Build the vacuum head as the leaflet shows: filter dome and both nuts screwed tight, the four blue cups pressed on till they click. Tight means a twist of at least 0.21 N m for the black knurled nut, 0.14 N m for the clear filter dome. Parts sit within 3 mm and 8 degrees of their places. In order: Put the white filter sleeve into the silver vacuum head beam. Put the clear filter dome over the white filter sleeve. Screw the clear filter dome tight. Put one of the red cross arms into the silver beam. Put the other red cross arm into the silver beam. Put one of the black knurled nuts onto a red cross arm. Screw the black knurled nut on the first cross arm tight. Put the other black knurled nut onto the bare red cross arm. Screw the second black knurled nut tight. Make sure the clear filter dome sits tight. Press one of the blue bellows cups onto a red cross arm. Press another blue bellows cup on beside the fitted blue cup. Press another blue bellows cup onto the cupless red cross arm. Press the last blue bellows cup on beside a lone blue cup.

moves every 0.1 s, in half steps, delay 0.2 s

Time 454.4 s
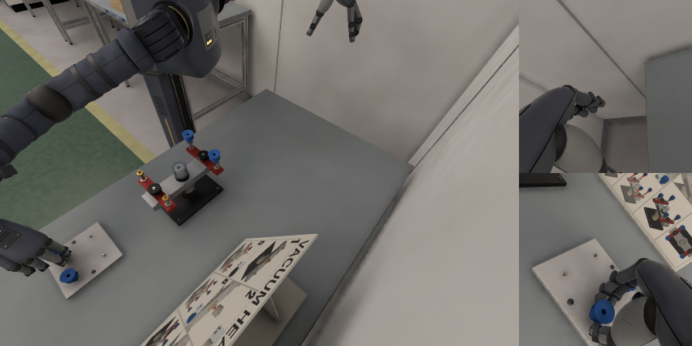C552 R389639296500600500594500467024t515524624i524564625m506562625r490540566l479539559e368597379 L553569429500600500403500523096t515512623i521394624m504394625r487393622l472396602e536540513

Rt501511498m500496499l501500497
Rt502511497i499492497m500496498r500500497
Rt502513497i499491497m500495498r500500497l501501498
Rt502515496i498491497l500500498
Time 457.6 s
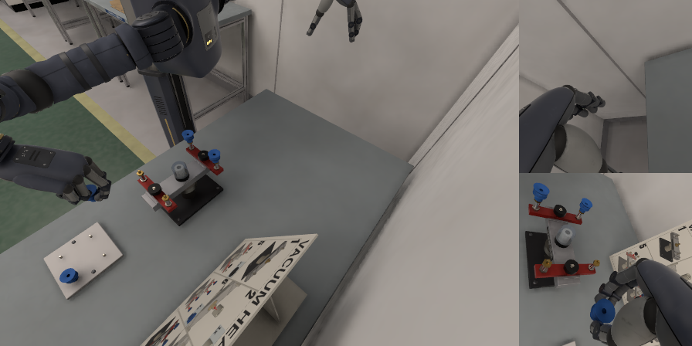C552 R427597313499600500599501516020t515527624i524562625m506562625r490544556l478542551e372582368 L553569429500600500403500523096t515512623i521394624m504394625r487393622l472396602e536540513

R561496515502486500500
R559494517500486500500
R557498516500488500500
R555504516500488500500
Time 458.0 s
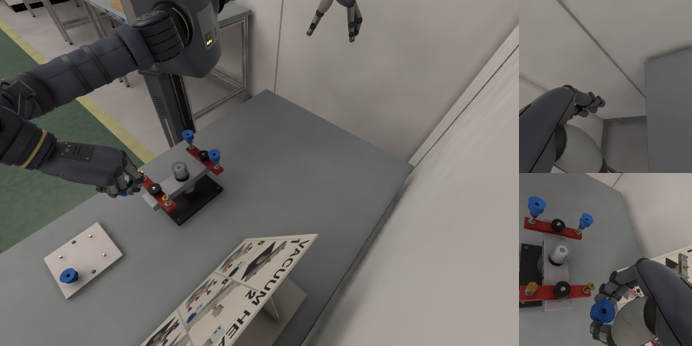C552 R440597316500600500596500527020t515527624i524562625m506562625r490544556l478542551e377580362 L553569429500600500403500523096t515512623i521394624m504394625r487393622l472396602e536540513

R541514513500490498500
R527520512
R515520511
R507516509500500500500
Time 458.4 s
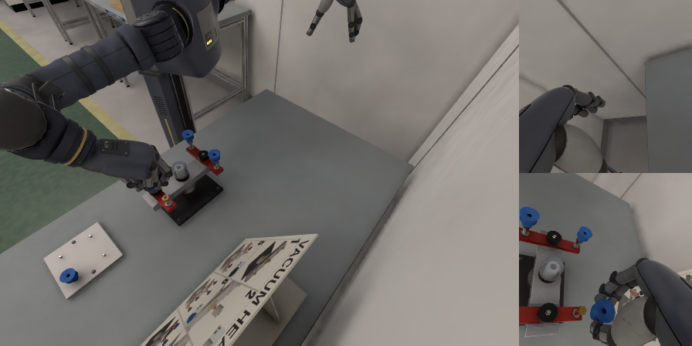C552 R451599319500600500594500535020t515527624i524562625m506562625r490544556l478542551e379580360 L553569429500600500403500523096t515512623i521394624m504394625r487393622l472396602e536540513

hold
hold
R500500500
hold
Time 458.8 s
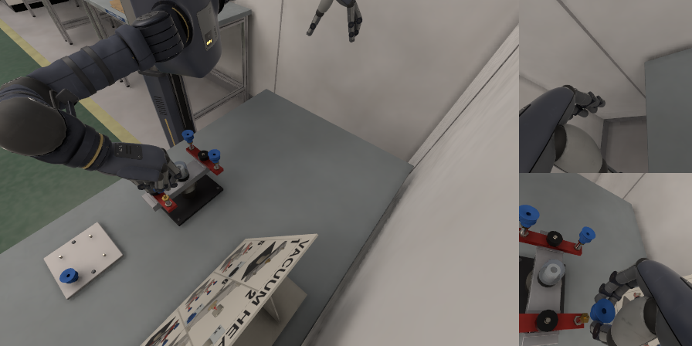C552 R452602320500600500594500535020t515527624i524562625m506562625r490544556l478542551e379581360 L553569429500600500403500523096t515512623i521394624m504394625r487393622l472396602e536540513

hold
R500502502t503525491i498484494m499490496
R500504502t503527491i498483494
R500506502
R500506502
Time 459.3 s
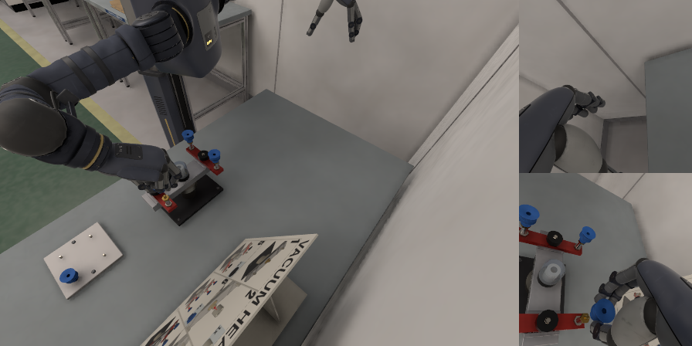C552 R452602320500600500594500535019t514528624i525562625m506562625r490544556l478542551e379581360 L553569429500600500403500523096t515512623i521394624m504394625r487393622l472396602e536540513

R500504500
R500504500
R500506500t505527490m500490496
R500506502
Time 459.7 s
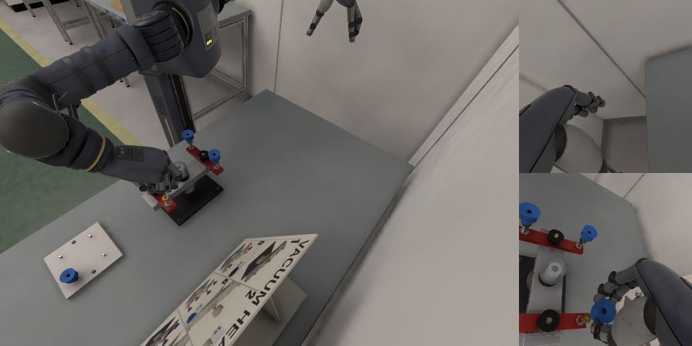C552 R452603321500600500594500535019t513528624i525561625m506562625r490544556l478542551e379581361 L553569429500600500403500523096t515512623i521394624m504394625r487393622l472396602e536540513

R500506502
R500506500
R500506500
hold
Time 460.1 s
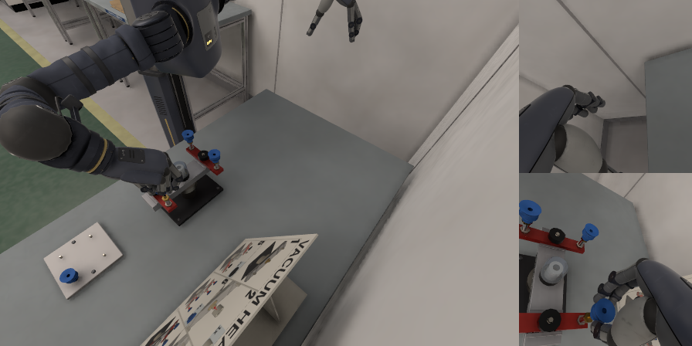C552 R452605321500600500594500535019t514528624i525561625m506562625r490544556l478542551e378581361 L553569429500600500403500523096t515512623i521394624m504394625r487393622l472396602e536540513

R500502500
hold
R500502500i495483493
hold
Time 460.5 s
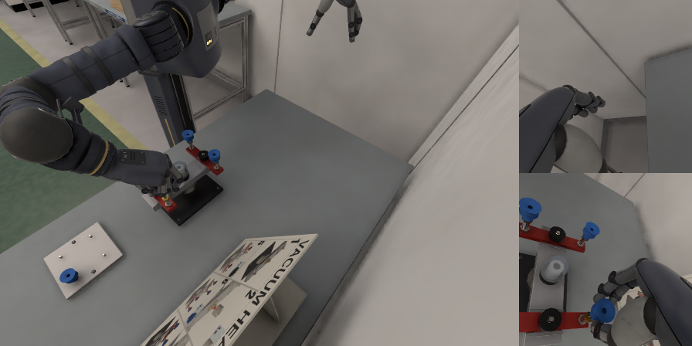C552 R452605321500600500594500535019t514528624i525561625m506562625r490544556l478542551e378581361 L553569429500600500403500523096t515512623i521394624m504394625r487393622l472396602e536540513

R500502500
R500502502
R500502502
R500502500
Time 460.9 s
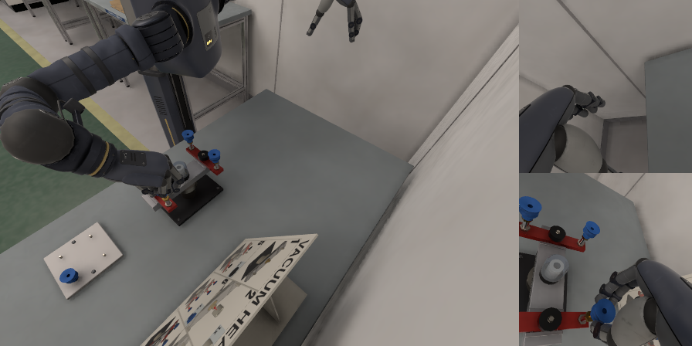C552 R453606321500600500594500535019t515528624i523562626m506562625r490544556l478542551e378581361 L553569429500600500403500523096t515512623i521394624m504394625r487393622l472396602e536540513

R500502500
R500502500
R500502500
R502502500
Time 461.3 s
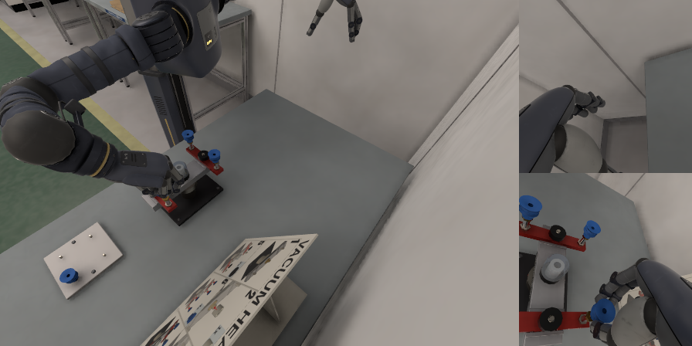C552 R453607321500600500594500535019t515528624i523562626m506562625r490544556l478542551e378582361 L553569429500600500403500523096t515512623i521394624m504394625r487393622l472396602e536540513

R502502502
R500502502
R498502500
R498502500
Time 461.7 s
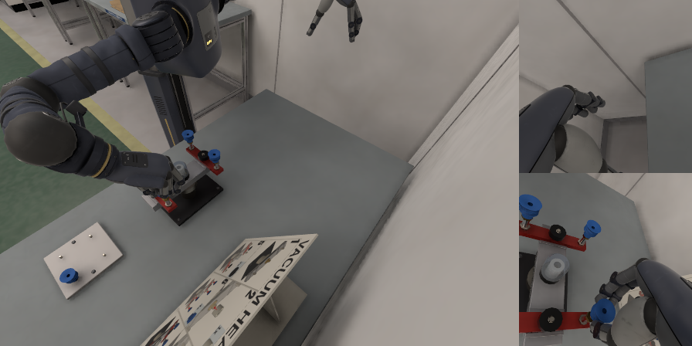C552 R453607321500600500594500535019t515528624i523562626m506562625r490544556l478542551e378582361 L553569429500600500403500523096t515512623i521394624m504394625r487393622l472396602e536540513

R500502500
R502502500
hold
R500500500
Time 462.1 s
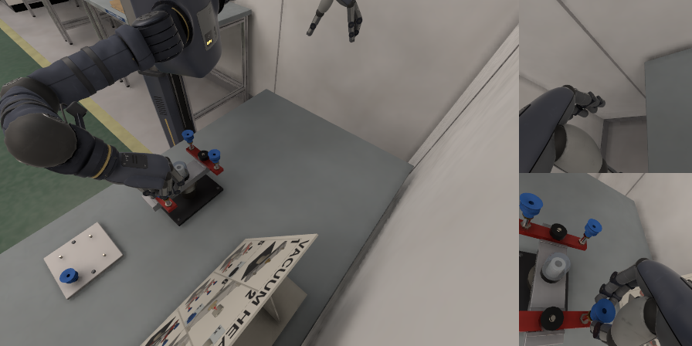C552 R453608320500600500594500535019t515528624i523562626m506562625r490544556l478542551e378582361 L553569429500600500403500523096t515512623i521394624m504394625r487393622l472396602e536540513

hold
R498502502
R500502502
R502502502
hold
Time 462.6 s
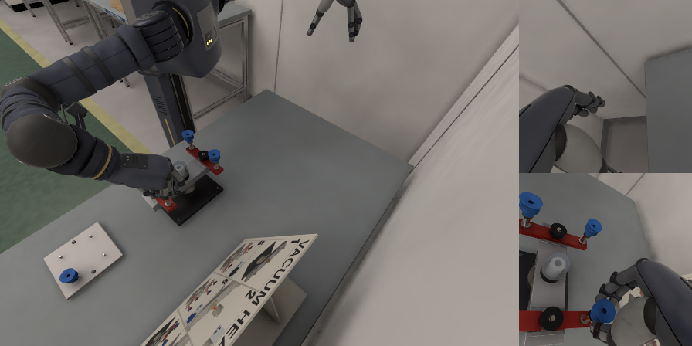C552 R452608321500600500594500535019t515528624i523562626m506562625r490544556l478542551e378582362 L553569429500600500403500523096t515512623i521394624m504394625r487393622l472396602e536540513

hold
R500502500
R500506500
R500512500t503527491i498482493
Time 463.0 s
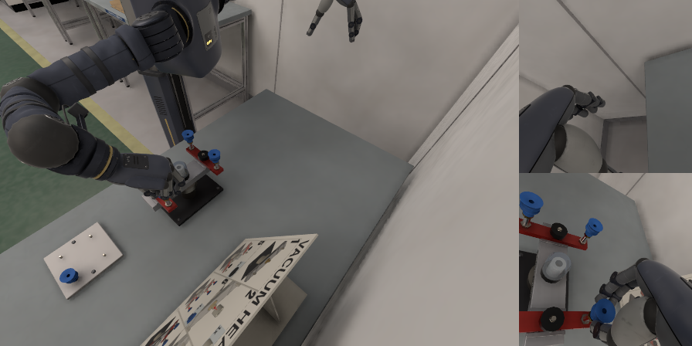C552 R453608321500600500594500535019t515528624i523562626m506562625r490544556l478542551e378582362 L553569429500600500403500523096t515512623i521394624m504394625r487393622l472396602e536540513

R500514502
R500514502
R500514500
R500516500
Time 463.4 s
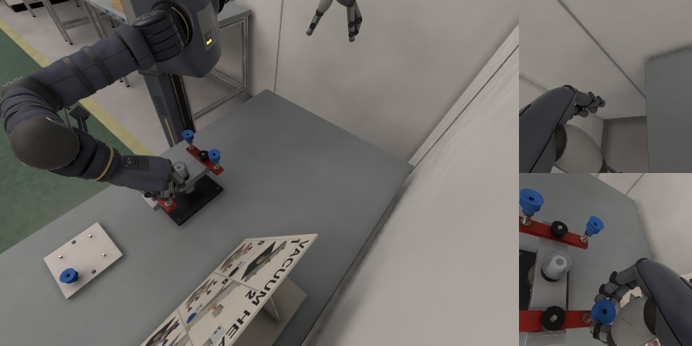C552 R453609321501600500594500535019t514527624i524561625m506561624r490544556l478542551e377582362 L553568429500600500403500523096t515512623i521394624m504394625r487393622l472396602e536540513

Rt503528490m500492497
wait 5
R500516500
hold
hold
hold
hold
R500504498
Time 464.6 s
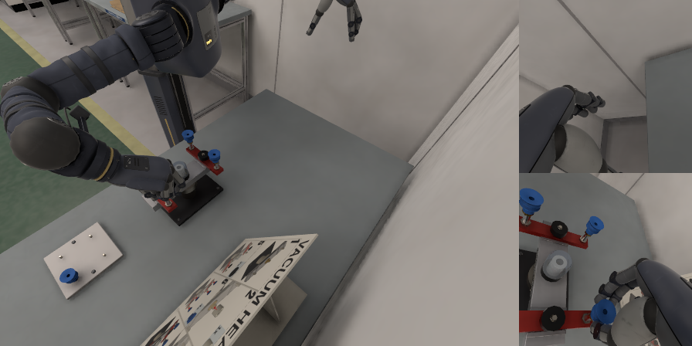C552 R453609321501600499594500535019t514527624i524561625m506561624r490544556l478542551e377582362 L553568429500600500403500523096t515512623i521394624m504394625r487393622l472396602e536540513

R500506500
R500506502
R500500502
R500498502
R502496502
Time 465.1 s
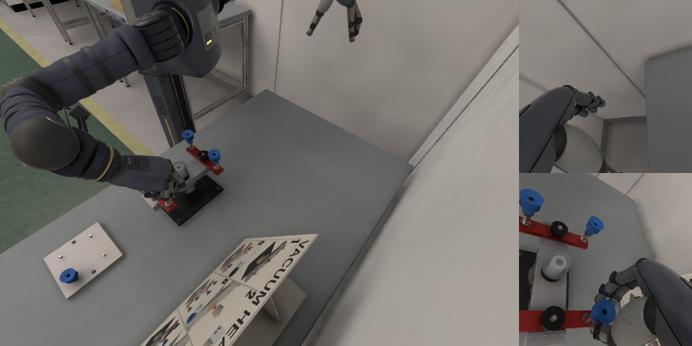C552 R453609321500600500594500535019t514527624i524561625m506561624r490544556l478542551e378582362 L553569429500600500403500523096t515512623i521394624m504394625r487393622l472396602e536540513

R502494502
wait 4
R500498502
hold
hold
hold
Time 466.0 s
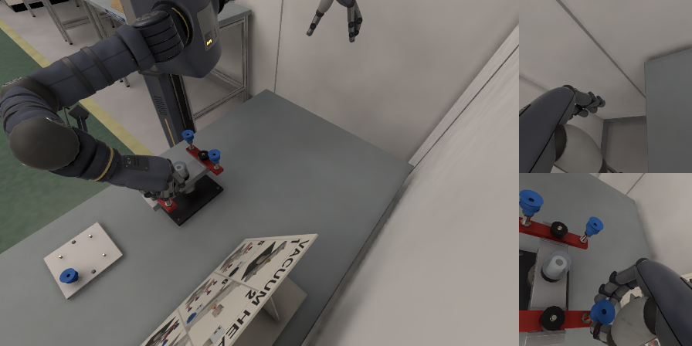C552 R453609321500600500594500535019t514527624i524561625m506561625r490544556l478542551e377582362 L553569428500600500403500523096t515512623i521394624m504394625r487393622l472396602e536540513

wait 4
Rt502520494i498488495m500495498
Rt501506499i499496499m500498500
Rt500499500i500501500m500501500
Rt500498500i500502500m500502500
R500500502t500497500i500503500m500504500
Rt500497500i500505500m500505500
Rt501489499i500514500m500514500r500499502l500500503
Rt501491500r500498506l500499504
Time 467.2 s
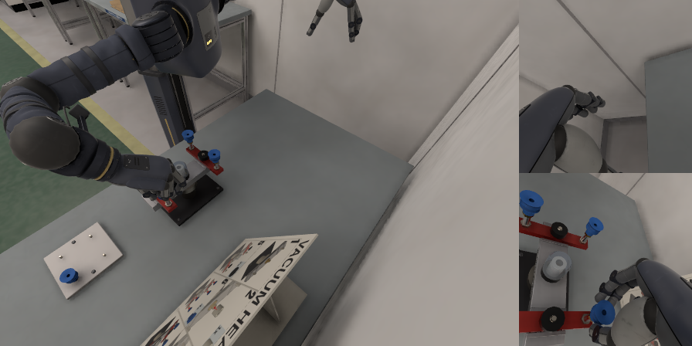C552 R453609321500600500594500535027t514523625i524565625m506565625r490544556l478542551e378582362 L553569429500600500403500523096t515512623i521394624m504394625r487393622l472396602e536540513

Rt501495500r500496506l501498506
Rm501503500r500498506l501499503
Rr500501503
Rr500501503l500500502
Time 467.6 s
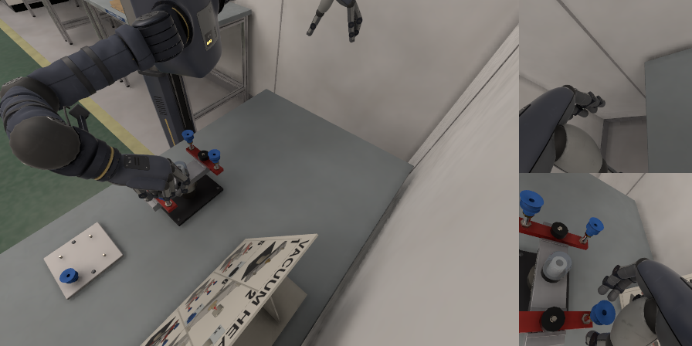C552 R453609321500600500594500535047t515515624i524577625m506577625r490540562l478540556e378582362 L553569429500600500403500523096t515512623i521394624m504394625r487393622l472396602e536540513

Rr500500502
hold
Rr500499501
Rl501499501
hold
R500496500
R500486500
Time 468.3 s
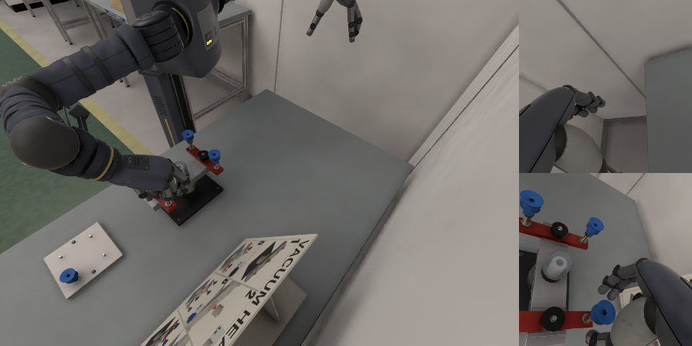C552 R453609321500600500594500535047t515516624i524578625m507577625r490540566l479539559e378582362 L553569429500600500403500523096t515512623i521394624m504394625r487393622l472396602e536540513

R500474500
R500460500
R498452500
R490454495500506500500
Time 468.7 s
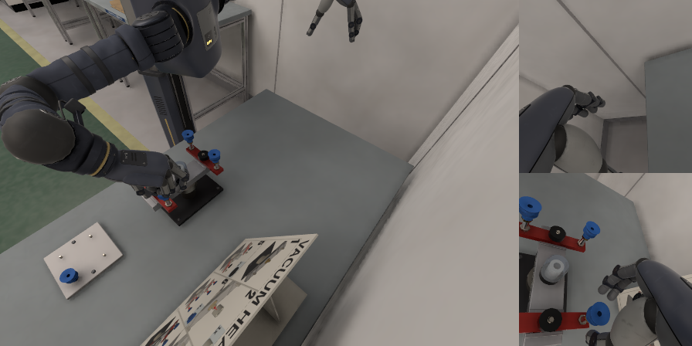C552 R453604321500600500594500535047t515516624i524578625m507577625r490540566l479539559e378580361 L553569429500600500403500523096t515512623i521394624m504394625r487393622l472396602e536540513

R481464490500514500500
R467484483500524500500
R458500477500530500500
R454506474500532500500
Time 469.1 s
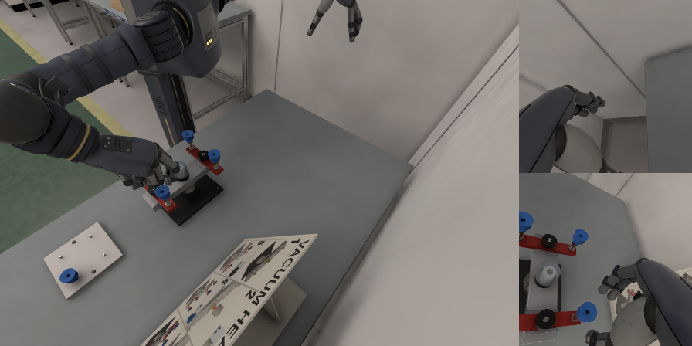C552 R449596318500600500597500525047t515516624i524578625m507577625r490540566l479539559e377579362 L553569429500600500403500523096t515512623i521394624m504394625r487393622l472396602e536540513

R454506474500532500500
R456506477500532500500
R456506477500532500500e480506525
R454510474500530500500e484510521
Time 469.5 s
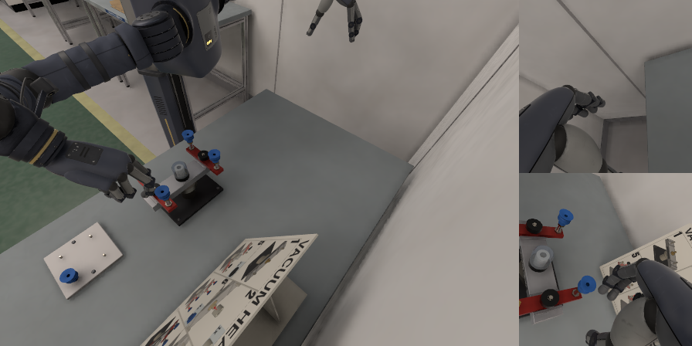C552 R438598313500600500600500501047t515516624i524578625m507577625r490540566l479539559e372579368 L553569429500600500403500523096t515512623i521394624m504394625r487393622l472396602e536540513

R452514470500526500500
R453526464500518502500
R455534460498512502500
R453538458498508500500
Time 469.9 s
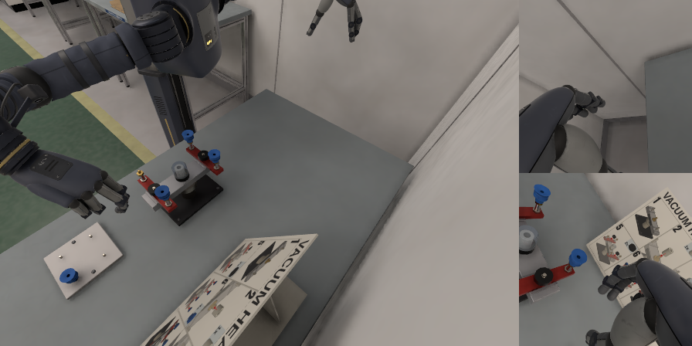C552 R428601306500600501598500481047t515516624i524578625m507577625r490540566l479539559e369581372 L553569429500600500403500523096t515512623i521394624m504394625r487393622l472396602e535540513

R449538458500508500500
R451540458500508500500
R453540458500508500500
R453538460498508502500
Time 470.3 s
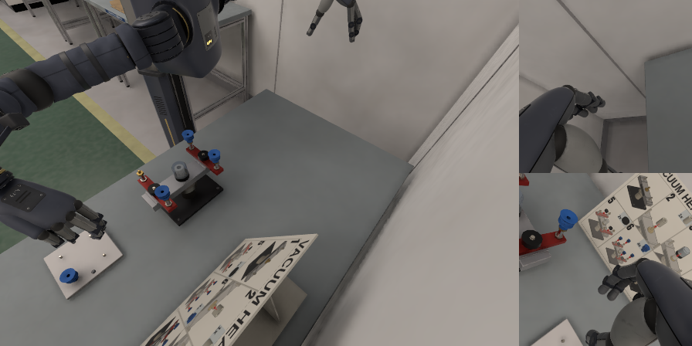C552 R417610297500600501597500475047t515516624i524578625m507577625r490540566l479539559e370583371 L553569429500600500403500523096t515512623i521394624m504394625r487393622l472396602e536540513

R453538462498508502500
R455538460500508500500
R461542463500508500500
R474552474
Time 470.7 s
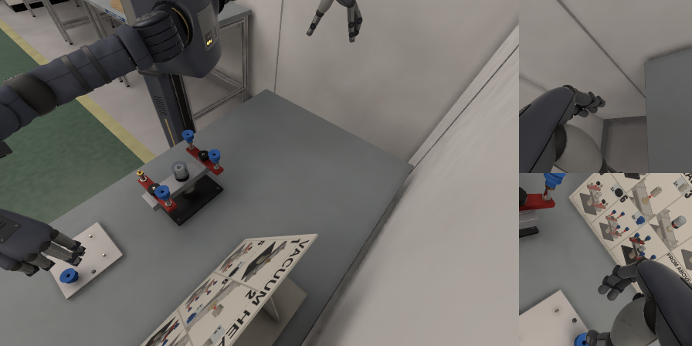C552 R407619288500600500595500469047t515516624i524578625m507577625r490540566l479539559e372584368 L553569429500600500403500523096t515512623i521394624m504394625r487393622l472396602e536540513

R485558489
R492556497
R494548502
R496534502500502500500
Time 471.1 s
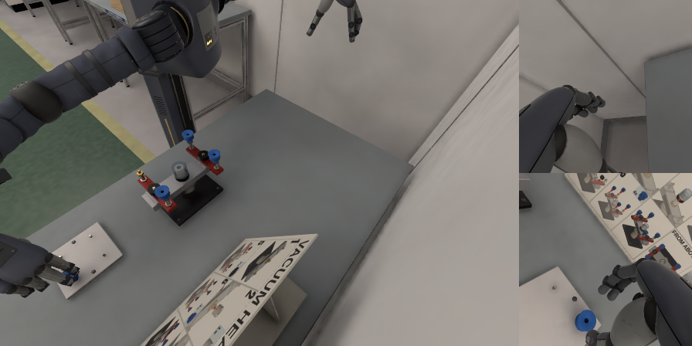C552 R403631284500600500594500467047t515516624i524578625m507577625r490540566l479539559e374589367 L553569429500600500403500523096t515512623i521394624m504394625r487393622l472396602e536540513

R498522502
R500510502
hold
hold
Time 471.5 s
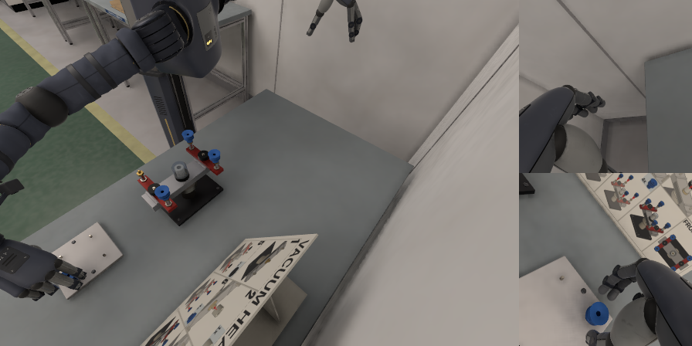C552 R402636285500600500594500466047t515516624i524578625m507577625r490540566l479539559e375591367 L553569429500600500403500523096t515512623i521394624m504394625r487393622l472396602e536540513

R500500500
R500504500
R500506500
R500508500
R500508500
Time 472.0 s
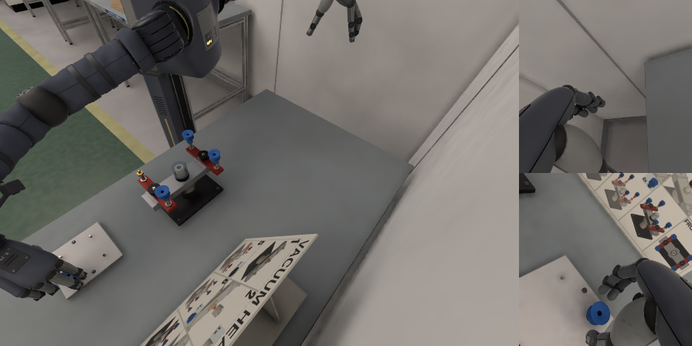C552 R402637285500600500594500466047t515516624i524578625m507577625r490540566l479539559e375591367 L553569429500600500403500523096t515512623i521394624m504394625r487393622l472396602e535540513

R498506500
R498506500
R500504500
R500504500
